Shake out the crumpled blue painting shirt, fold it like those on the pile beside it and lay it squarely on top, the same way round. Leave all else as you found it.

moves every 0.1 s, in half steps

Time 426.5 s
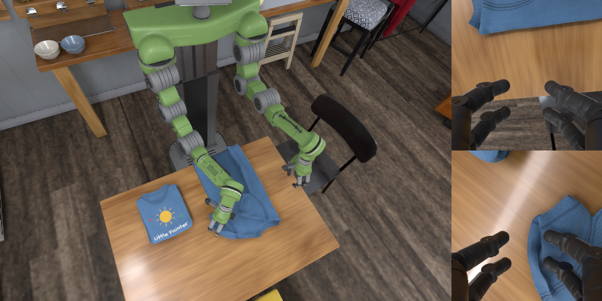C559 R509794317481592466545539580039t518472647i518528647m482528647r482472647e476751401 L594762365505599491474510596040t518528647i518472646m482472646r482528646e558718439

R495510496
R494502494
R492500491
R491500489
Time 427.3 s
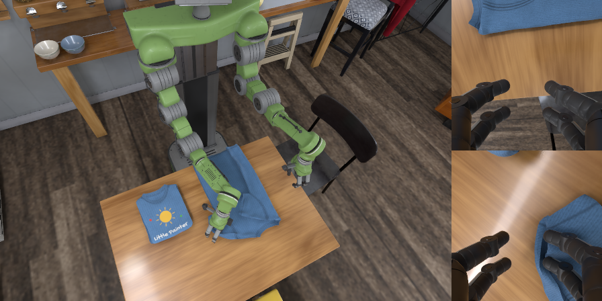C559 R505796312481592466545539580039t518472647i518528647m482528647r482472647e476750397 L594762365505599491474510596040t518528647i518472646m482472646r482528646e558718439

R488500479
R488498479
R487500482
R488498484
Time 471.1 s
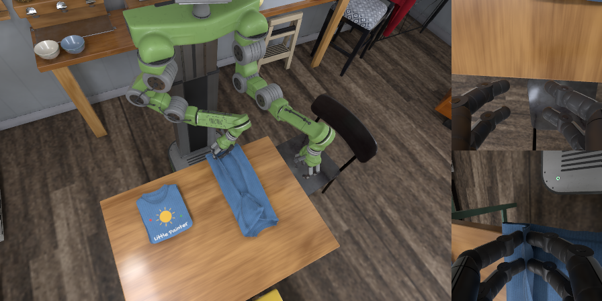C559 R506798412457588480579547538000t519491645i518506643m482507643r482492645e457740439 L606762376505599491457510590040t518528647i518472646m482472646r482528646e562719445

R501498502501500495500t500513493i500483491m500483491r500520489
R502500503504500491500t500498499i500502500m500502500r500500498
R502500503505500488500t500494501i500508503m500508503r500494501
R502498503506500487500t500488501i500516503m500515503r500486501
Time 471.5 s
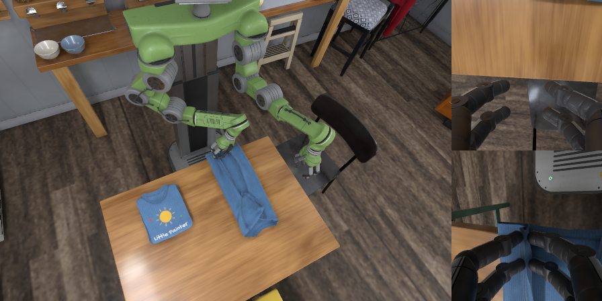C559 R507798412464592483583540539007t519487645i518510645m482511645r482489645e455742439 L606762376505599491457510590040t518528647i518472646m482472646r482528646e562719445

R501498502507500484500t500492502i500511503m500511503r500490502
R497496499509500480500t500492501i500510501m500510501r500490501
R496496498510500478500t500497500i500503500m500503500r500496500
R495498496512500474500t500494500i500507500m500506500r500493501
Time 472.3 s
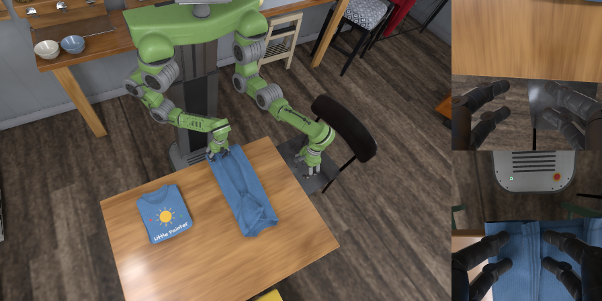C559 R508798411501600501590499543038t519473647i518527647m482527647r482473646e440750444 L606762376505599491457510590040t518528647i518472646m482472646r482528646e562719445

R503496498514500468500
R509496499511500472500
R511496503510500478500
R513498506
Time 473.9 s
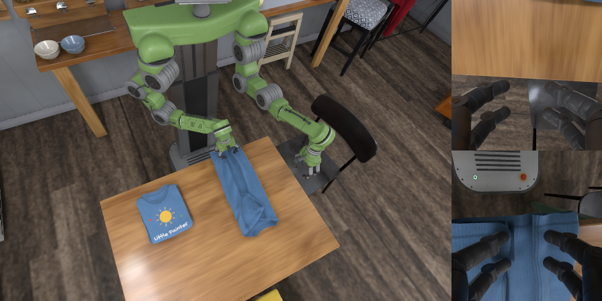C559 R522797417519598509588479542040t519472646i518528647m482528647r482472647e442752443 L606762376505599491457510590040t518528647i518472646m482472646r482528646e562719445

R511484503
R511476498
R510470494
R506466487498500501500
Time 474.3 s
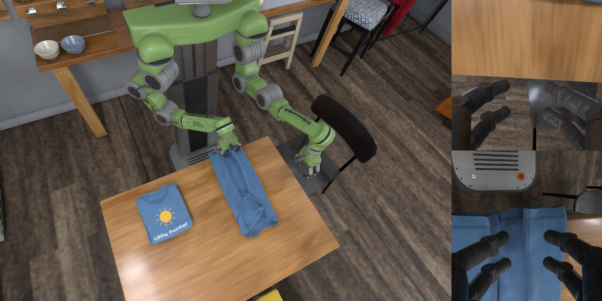C559 R525792416519598509588479542040t519472646i518528647m482528647r482472647e445751442 L606762376505599491457510590040t518528647i518472646m482472646r482528646e562719445

R503464477498500504500
R502462464496500509500
R502458452494500513500
R501456446491500517500
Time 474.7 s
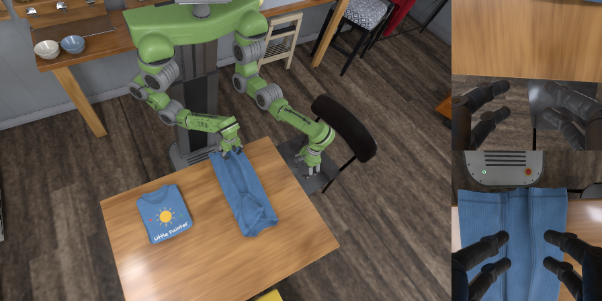C559 R525783407512599506589487543040t519472646i518528647m482528647r482472647e451746438 L606762376505599491457510590040t518528647i518472646m482472646r482528646e562719445

R500458444492500518500
R497464448491500517500e546474472
R497468455492500514500
R498480473
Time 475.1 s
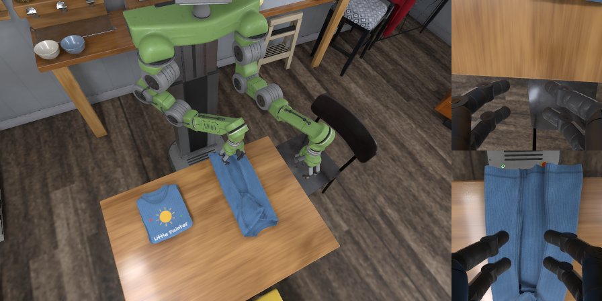C559 R525776396500600501590500543040t519472646i518528647m482528647r482472647e461739433 L606762376505599491457510590040t518528647i518472646m482472646r482528646e562719445

hold
R498498501498500501500
R497500502
L497498502500502500500
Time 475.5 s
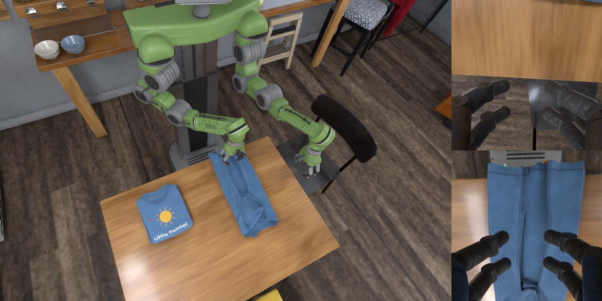C559 R524776396499600500590501543040t519472646i518528647m482528647r482472647e462738432 L606762377505599491457510590040t518528647i518472646m482472646r482528646e562719445

R496500500500492500500 L491500505500516500500e500510500
R493500500500484500500e502500499 L487500510502530499500e498520501
R490500499500482500500e498498501 L482500513502536499500e495518503
R489498497499482498500e498496501 L479500512503536501500e494510506
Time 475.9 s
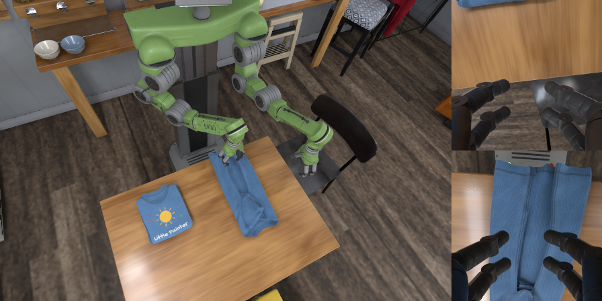C559 R523776395499600500585501553040t519472646i518528647m482528647r482472647e461738432 L603762378503600491478509597040t518528647i518472646m482472646r482528646e561722446

R487500498499480498500 L479502515504536500500
R487502498500482500500 L479504515503538498500
R487502498500482500500 L475504517502538499500
R487502498500482500500 L475504517503536501500
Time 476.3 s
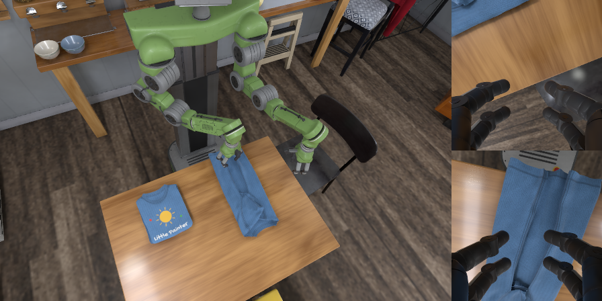C559 R521776394500600500577500564040t519472646i518528647m482528647r482472647e459739433 L598763382502600492505508600040t518528647i518472646m482472646r482528646e558724448

R487502498500480500500 L472506516504536500500
R487502498500480500500 L471506517504536500500
R487502498500482500500 L469506518504536500500
R487502498500482500500 L469506518502536499500
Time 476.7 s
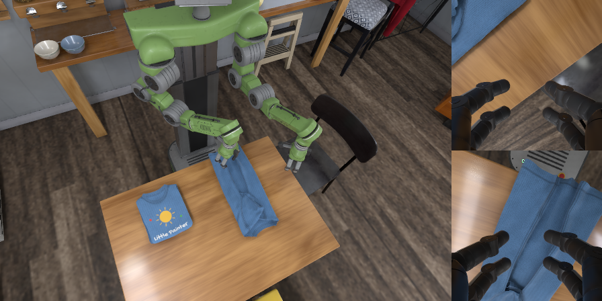C559 R519777394500600500567500575040t519472646i518528647m482528647r482472647e458740434 L592765385501600495532505595040t518528647i518472646m482472646r482528646e555726451

R486502499500482500500 L470508520502538499500
R486504499500482500500 L469508518503538501500
R488504500500482500500 L469510518504536500500
R490504499500480500500 L469508518504536500500
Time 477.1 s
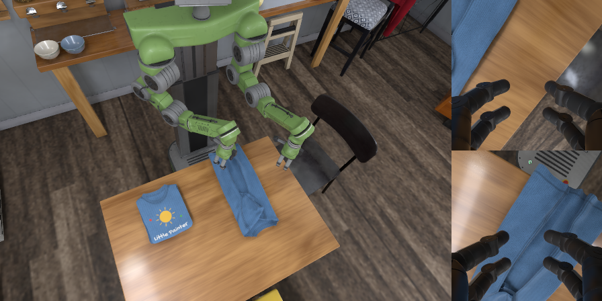C559 R516778393500600500556500583040t519472646i518528647m482528647r482472647e456742434 L586767389500600496557503582040t518528647i518472646m482472646r482528646e551729455

R490504499500480500500 L469510518504536500500
R490504499500482500500 L468510517503536501500
R491502501498482501500 L469508518502536499500
R491504501498482501500 L469508518502536499500
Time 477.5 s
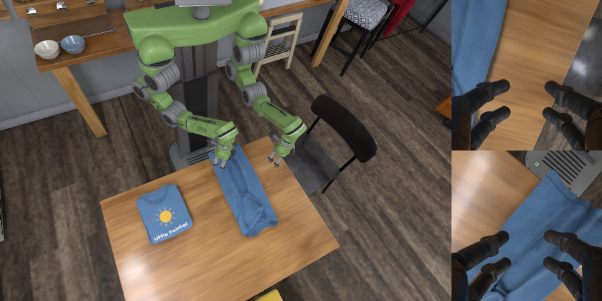C559 R514779393500600500543500590040t519472646i518528647m482528647r482472647e456743435 L579769393500600498577501563040t518528647i518472646m482472646r482528646e548731459

R492504502500482500500 L470510516504536500500
R494502501500482500500 L470510516504536500500
R494504501500480500500e495496503 L470512516503538501500
R497506502500480500500 L471512515500538500500
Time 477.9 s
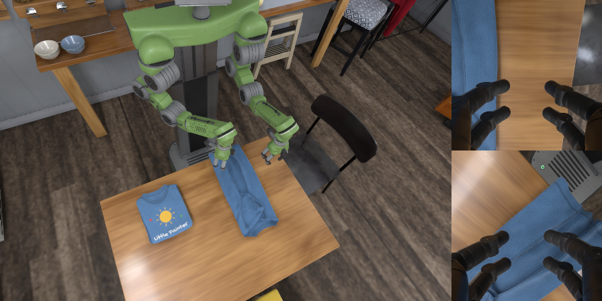C559 R513780393500600500530500596040t519472646i518528647m482528647r482472647e455744435 L573771396500600500592500539040t518528647i518472646m482472646r482528646e545734463

R498506504500480500500 L470514516500538500500
R496506505500480500500e495502503 L467516515501538502500
R495508503500480500500 L467516515501538502500
R495510503500482500500 L465518516500538500500
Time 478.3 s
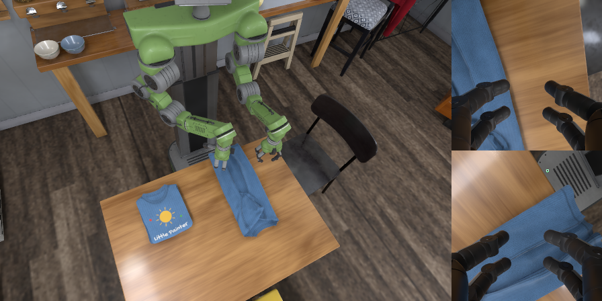C559 R512782394499600500515500599040t519472646i518528647m482528647r482472647e454744436 L566775399500600500599500511040t518528647i518472646m482472646r482528646e542738467

R497510502500482500500e495504503 L465520516500538500500
R497510502500480500500e493500504 L464520514502538499500e494510510
R496512505500480500500 L466520513502538499500
R496510505499480498500 L464520514500538500500
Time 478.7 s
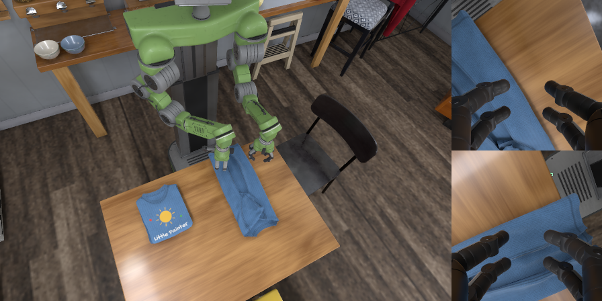C559 R512784394500600500500500600040t519472646i518528647m482528647r482472647e453745437 L559779402501600500598499483040t518528647i518472646m482472646r482528646e540742471

R498512504500480500500e493500504 L464522514499536503500
R497512502500480500500e493492504 L466520513501536502500
R496512505500480500500e493498504 L469520514500538500500e492504521
R496512505500480500500e493504504 L469522514500538500500e494498525
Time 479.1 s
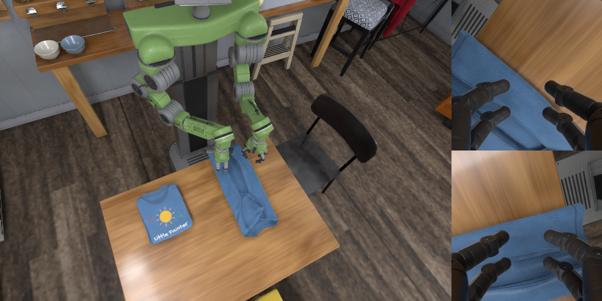C559 R511787394499600500485500599040t519472646i518528647m482528647r482472647e451746438 L551784404500600500590500456040t518528647i518472646m482472646r482528646e538745476

R498510504499480498500e497506502 L469520511500538500500e493500520
R498510504500482500500e497512502 L471520510500538500500e496500509
R498508504500482500500 L474516511500538500500
R498508504500480500500 L476516510498538501500
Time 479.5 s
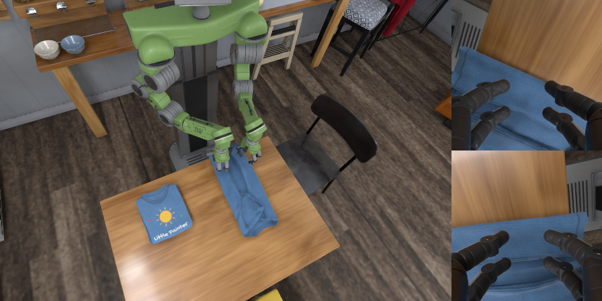C559 R511789395500600500471500596040t519472646i518528647m482528647r482472647e451747438 L546788406501600500573500432040t518528647i518472646m482472646r482528646e537746479

R497508502500480500500 L477516509498538501500
R497508502500482500500 L481512507500536500500
R499504503499488498500 L489506504500522500500
hold
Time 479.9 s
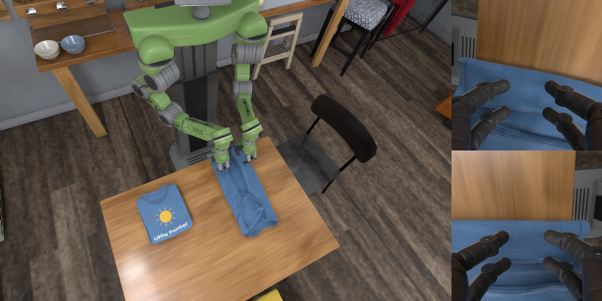C559 R510791395500600500461500592040t519472646i518528647m482528647r482472647e450749438 L542791407501600500558499419040t518528647i518472646m482472646r482528646e537749481

hold
R500498500
hold
hold
L501500502
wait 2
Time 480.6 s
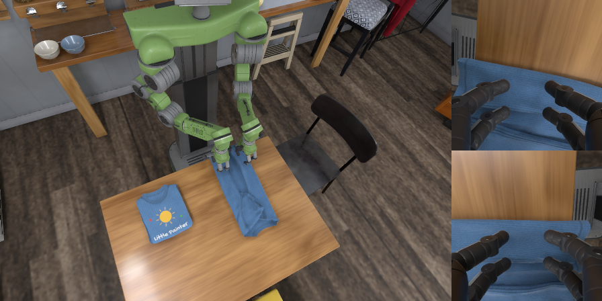C559 R511791395500600500461500592040t519472646i518528647m482528647r482472647e450749438 L543791407500600500558500419040t518528647i518472646m482472646r482528646e537749481

hold
R499506503 L498506501500506500500
R499514503 L497514502500510500500
R501520502 L496520500500514500500
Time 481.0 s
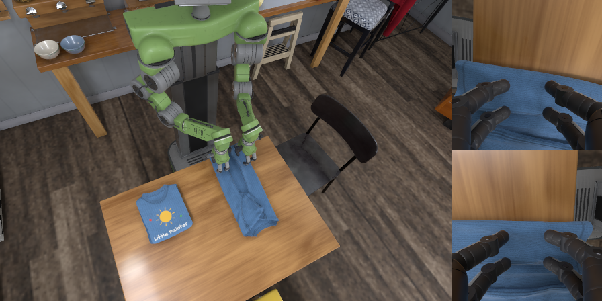C559 R511793395500600500461500592040t519472646i518528647m482528647r482472647e450750438 L542793407500600500554500416040t518528647i518472646m482472646r482528646e537750482

R501522502 L496522500500516500500
R501524502 L496524500500516500500
R500522500 L497522502500516500500
R499520503 L497520502500514500500
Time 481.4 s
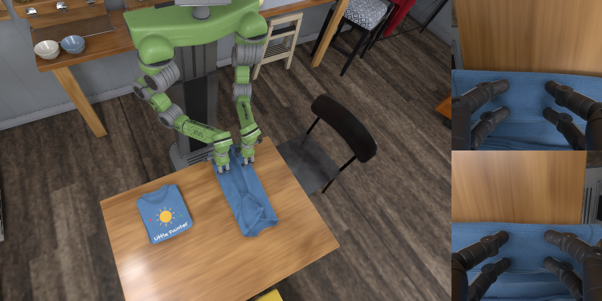C559 R511798395500600500461500592040t519472646i518528647m482528647r482472647e450753439 L541798407500600500543500410040t518528647i518472646m482472646r482528646e537753482

R499516503 L497516502500512500500
R499508503 L497508502
R498504501
hold
hold
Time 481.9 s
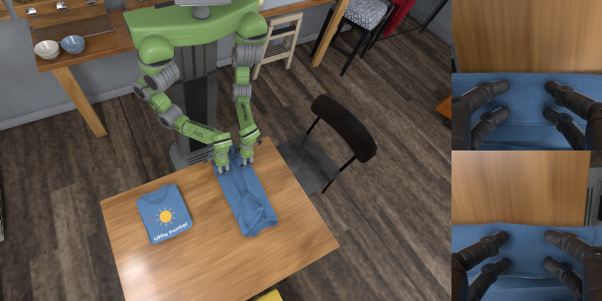C559 R511800395500600500461500592040t519472646i518528646m482528647r482472647e450754439 L541800407500600500539500408040t518528647i518472646m482472646r482528646e536754482

L498500501500502500500
Rt499499500
L500502500r500499500
R498502501
R498504501 L499502503
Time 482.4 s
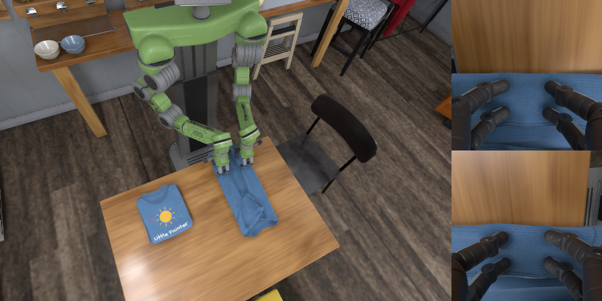C559 R511800395500600500461500592040t518472646i518528646m482528647r482472647e450754439 L541800407500600500539500408040t518528647i518472646m482472646r482528646e536754482

L499502503i500500501
Lt501500500
L499504503
R498504504 L498504504
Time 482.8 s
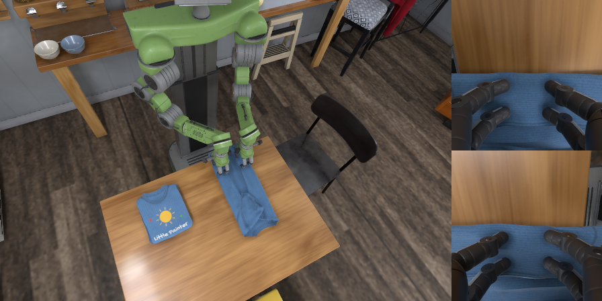C559 R511800395500600500461500592040t518472646i518528646m482528646r482472647e450754439 L541800407500600500539500408039t519528647i518473647m482472646r482528646e536754482

R496504505t501500500 L497504507i500499500m500499501
R491504505t501500501r500501500 L494504510m500499501
R488504507t501501501i500501501 L494502513r500500501
R487504510 L493502516t499500500i500497501
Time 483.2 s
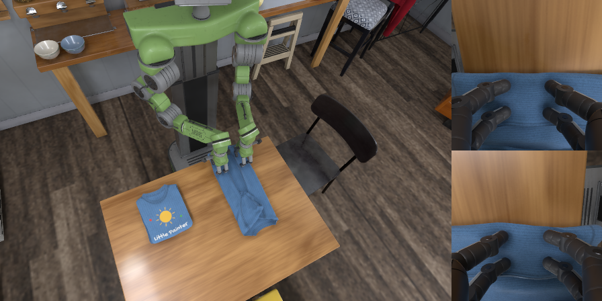C559 R510800396501600500461500592039t519472647i518527646m482527646r482472647e448754440 L540800409500600500539500408039t519528647i518473646m482473647r482529647e536754484

R487504510 L493504516
R487504510m500502501 L493504516
R487504510 L492504514r500498500
R487504510t500500499 L492504514i500498500m500498500
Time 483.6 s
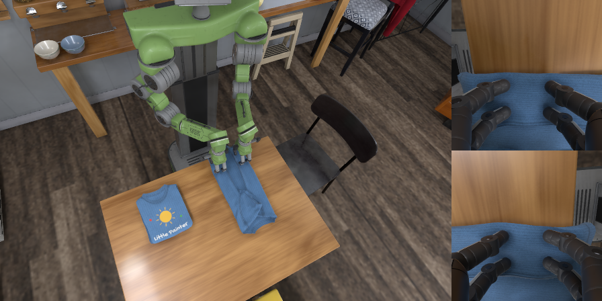C559 R507800398500600500461501592039t519472647i518527647m482527647r482472647e446754441 L539800412500600500539500408040t518528647i518472647m482473647r482529647e536754486

R489506509i500502500 L492504514t500499500r500498499
R489506509 L494504513
R491504508i500503501 L495504512
R491504505 L496504509m500498501
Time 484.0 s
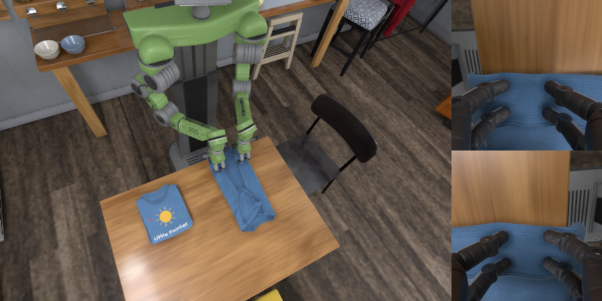C559 R506800399501600500461500592039t519472646i518527647m482527647r482472646e444754443 L538800414500600500539500408039t518528647i518472646m482472646r482528646e536754489

R493504504i500503501m500503500 L495504508500500500500i500497501
hold
Rt499500500
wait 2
Rm500502501r500500501
Lt501500500m500497500
